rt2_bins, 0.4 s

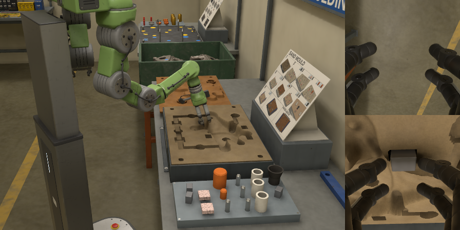R 535 -126 106, 26 -14 -96, 49 87 1, 37, tips 18 -27 147, 18 27 146, -18 27 146, -18 -26 146. L 201 561 195, 0 0 -100, -95 32 0, 63, tips 18 39 147, 18 -39 147, -18 -39 147, -18 39 147. Base. Camera -475 -1366 891, 50 75 -43, 83 -56 0

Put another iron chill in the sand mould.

0 127 87 154 129 131 144 179 128 128 128 128 128 128 128 128 128 128 128 128 128 128 128 128 128 128 128 128 128 128 128 128 128 128 128 128 128 128 128 128 128 128
